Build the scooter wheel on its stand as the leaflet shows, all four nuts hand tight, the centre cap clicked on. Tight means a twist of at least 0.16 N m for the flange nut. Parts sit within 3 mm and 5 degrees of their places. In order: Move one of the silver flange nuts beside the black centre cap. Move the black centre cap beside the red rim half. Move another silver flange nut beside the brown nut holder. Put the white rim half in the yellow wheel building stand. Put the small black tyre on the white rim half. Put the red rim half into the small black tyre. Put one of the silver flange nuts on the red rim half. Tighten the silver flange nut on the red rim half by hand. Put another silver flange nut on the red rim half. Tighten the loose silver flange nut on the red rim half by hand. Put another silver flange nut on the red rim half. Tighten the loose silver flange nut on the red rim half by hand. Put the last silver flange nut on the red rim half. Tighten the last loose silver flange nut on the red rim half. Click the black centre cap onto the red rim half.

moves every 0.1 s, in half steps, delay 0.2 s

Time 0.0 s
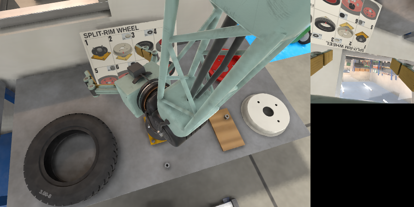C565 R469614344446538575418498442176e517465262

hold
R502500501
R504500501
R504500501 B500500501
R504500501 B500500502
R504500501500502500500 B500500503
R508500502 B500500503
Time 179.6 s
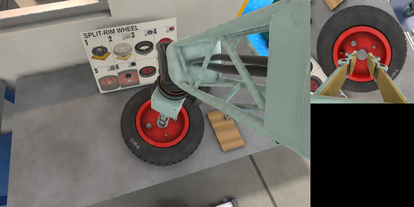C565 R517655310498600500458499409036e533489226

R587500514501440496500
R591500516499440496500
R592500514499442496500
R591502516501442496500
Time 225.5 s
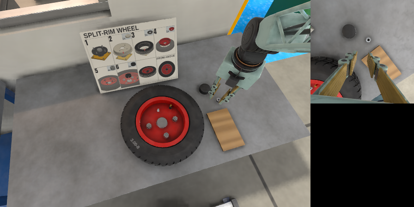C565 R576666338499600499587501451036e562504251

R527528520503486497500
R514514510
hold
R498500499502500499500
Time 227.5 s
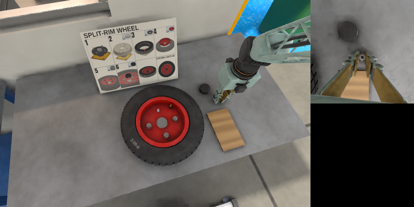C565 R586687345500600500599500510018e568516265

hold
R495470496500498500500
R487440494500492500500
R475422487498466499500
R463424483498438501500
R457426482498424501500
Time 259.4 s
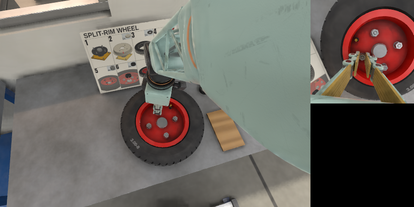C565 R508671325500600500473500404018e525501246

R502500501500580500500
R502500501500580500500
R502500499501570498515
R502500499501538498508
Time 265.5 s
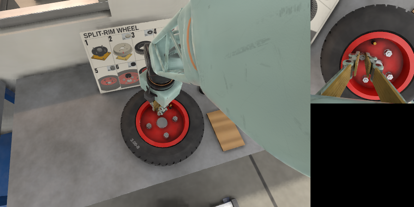C565 R507671325500600500563500423018e526501246

R502500501500578500500
R502500501500580500500
R502500501500580500500
R502500501500578500500
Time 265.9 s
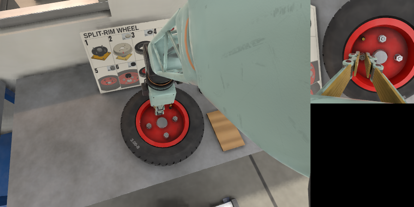C565 R507671325500600500508500400018e525501246

R502500501500578500500
R502500499500580500500
R502500499500580500500
R502500499500578500500
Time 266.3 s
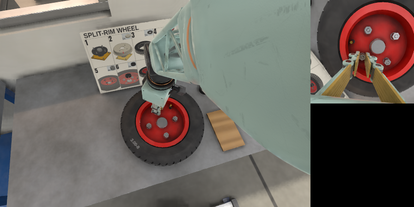C565 R507671325500600500449500414018e525501246

R500500500500556500500
R499500502500524500500
hold
hold
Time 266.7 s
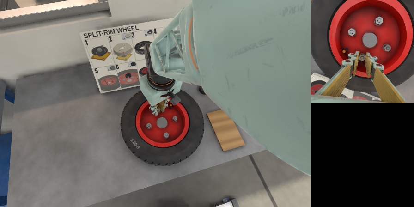C565 R508671325500600500412500452021e526501245

R500500500500500500514
R500500500500500500507
hold
hold
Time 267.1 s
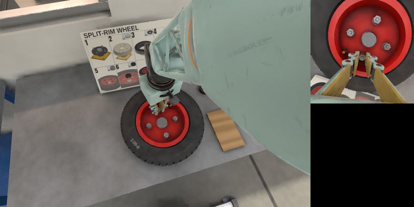C565 R508671325500600500411500454021e526501246

hold
hold
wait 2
R502472501501492498500
R505444504504482495540
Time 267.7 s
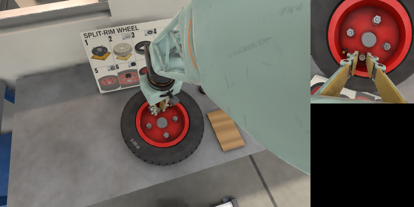C565 R508671325500600500411500454028e526501246

R521434512507460491540
R543448525508442488540
R566462538506434485540
R581474546505432483527
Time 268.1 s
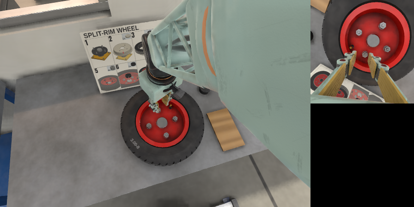C565 R511660327504600504424505436048e527496239

R584486547505432481500
R579492543506432479500
R579496543505432476500
R582504546503434474500
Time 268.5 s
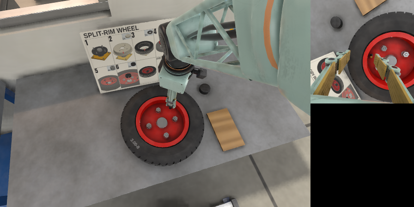C565 R528655336511599512467514407082e532495237

R584518547501434473500
R582530546502434471500
R573538542500436471500
R561540534499436468500
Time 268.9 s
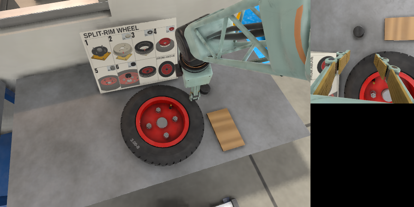C565 R546657346519596519520516403082e537496241

R558546531498442470500
R554550530497450472500
R543546525499468481500
R529534516501486490500
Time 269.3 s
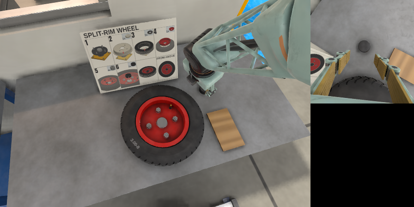C565 R559666353527593527563504422082e540501248

R517516507
hold
R498500499502500499500
hold
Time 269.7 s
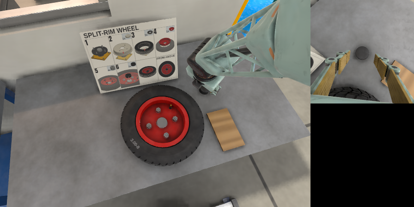C565 R565672356529591529571500430082e543505254

hold
R509518505
R516536511
R517546515
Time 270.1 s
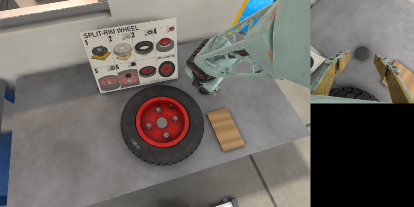C565 R565672356530591530571500430082e542505254

R515540515
R511534512
R508524509
R505516505
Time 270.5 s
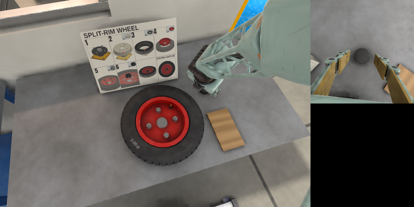C565 R568682359530591530571500430082e544511261

R505516505
R503510503
hold
hold
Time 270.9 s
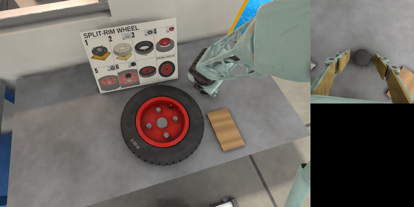C565 R569686360530591530571500430082e545514265

R500498500500500500460
R500500500500500500460
R500500500500500500460
R500500500500500500462
hold
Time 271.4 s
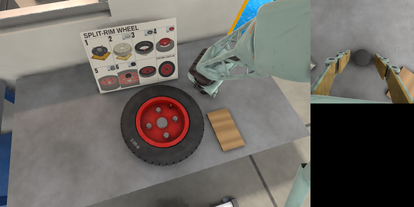C565 R569686360530591530571500430078e545514265

hold
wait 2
R497474497
R492446491
R479422479500496500500
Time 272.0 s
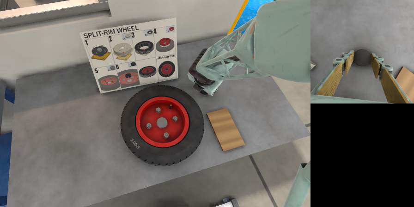C565 R569686360530591530571500430055e545514265

R468420472498494499500
R460416464498494499500
R455420460498492501500
R445434451498492501500
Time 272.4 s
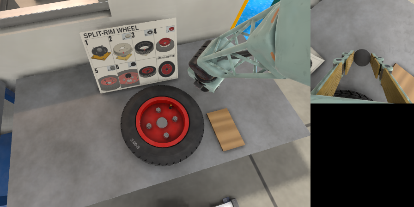C565 R565671357529590532573501432055e543505253

R435452442498492501500
R428474438498490499500
R425488433496490501500
R424500433496492501500
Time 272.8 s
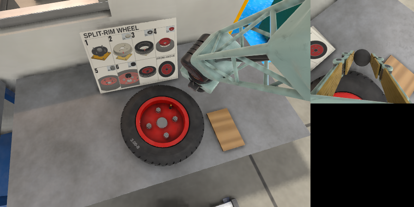C565 R554656346527590534577501436055e538494237

R422504430496492501500
R422506430495492503500
R422504430495492503500
R424504433497492503500
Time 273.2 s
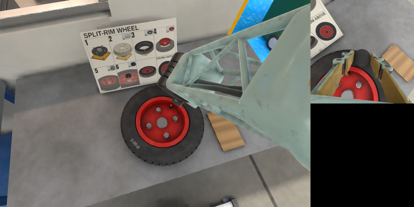C565 R537654332526590536581500442055e531489226

R424506431497492503500
R429514434495492503500
R439522443495492503500
R460530466
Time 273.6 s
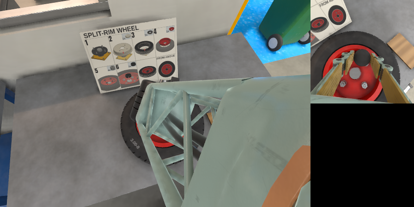C565 R520655317524590538585500447055e524486217

R482532482
R493524494
R499510498
hold
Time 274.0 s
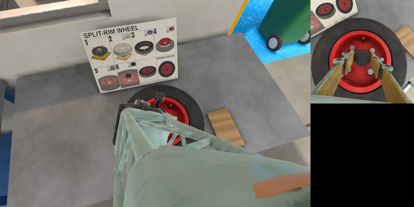C565 R511660309522590537586500450055e519486216

hold
R499514502
R497528503
R497530503
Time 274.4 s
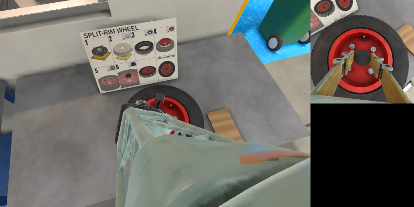C565 R511661309521591537586500450055e519487217

R500520500
R501514498
R501514498
R500514500
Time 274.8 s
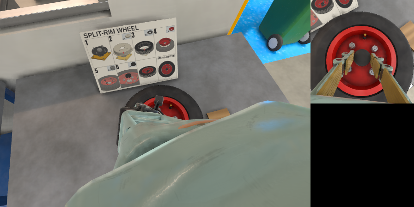C565 R511666310521591537586500450055e517489222

R500514500
R500512500
R500512500
R499512502
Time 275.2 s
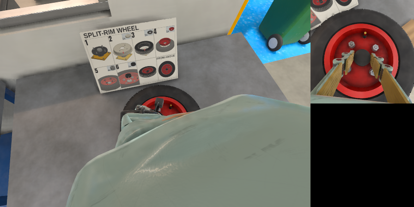C565 R511669309521591537586500450055e516490224

hold
R499508502
hold
hold
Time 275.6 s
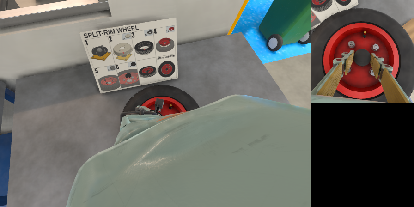C565 R511670309521590537586500449055e516491225

R499506502
R499504502
R499502502
R499498502
hold
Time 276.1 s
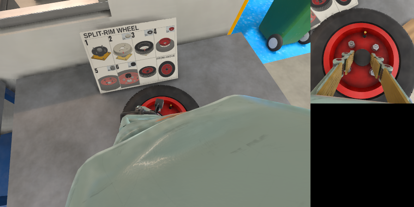C565 R511670309521591537586500449055e516491225

hold
R499498502500498500517
hold
hold
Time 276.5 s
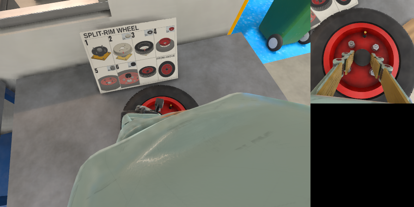C565 R511670309521591536586500449055e516491225

hold
hold
hold
R496476491
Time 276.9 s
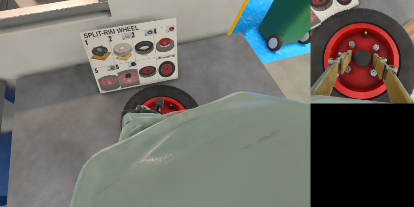C565 R511670310521591536587500450072e516490225

R491450481501500498528
R491428466
R495424459
R505428447
